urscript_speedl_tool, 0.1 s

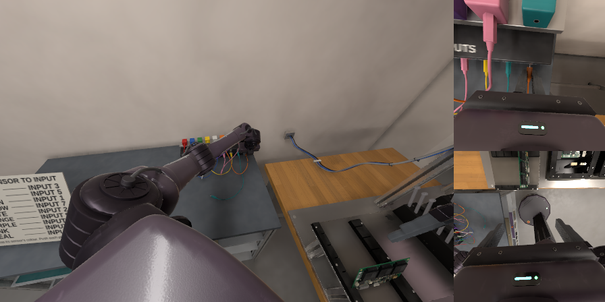R 258 235 7, 0 100 0, 24 0 -97, 110. L 117 674 649, -6 93 37, 99 0 16, 11. Base. Head 42 45. Camera 1535, 0 71 70, 100 0 0

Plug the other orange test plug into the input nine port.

speedl(in_tool([0.001, 0.006, 0.000, 0.00, 0.00, 0.00]), a=5) # right
rq_move(0) # right
speedl(in_tool([0.024, 0.002, 0.009, 0.00, 0.00, 0.00]), a=5) # left
rq_move(255) # left
set_base([0.000, 0.000, 0.00])
set_head([0.00, 0.00])
